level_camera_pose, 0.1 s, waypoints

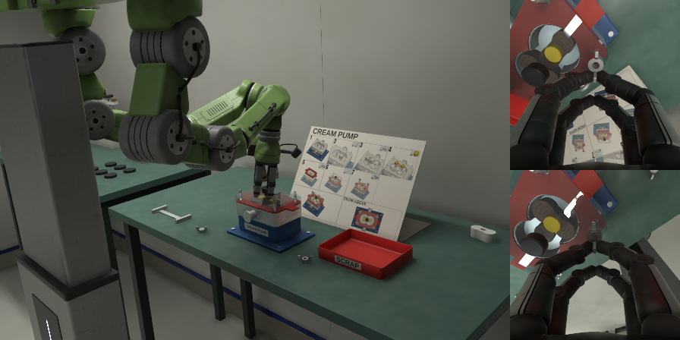R -10 452 1294, -17 99 0, 3 0 -100, 0, tips 18 -7 146, 18 7 146, -18 6 146, -18 -5 146. L 14 452 1454, 17 99 0, 2 0 100, 0, tips 19 7 146, 18 -8 146, -18 -6 146, -18 5 147. Base. Camera 1465, -2 29 96, 100 7 0
R497613573483599500503500400000t500500500i500500500m500500500r500500500 L504613614517599500502500600000t500500500i500500500m500500500r500500500 B500500500

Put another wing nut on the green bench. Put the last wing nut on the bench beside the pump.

R497610573483599500502500400001t500514493i500480489m500481489r500519489 L504610614517599499503500600000t500494497i500509496m500510495r500490495
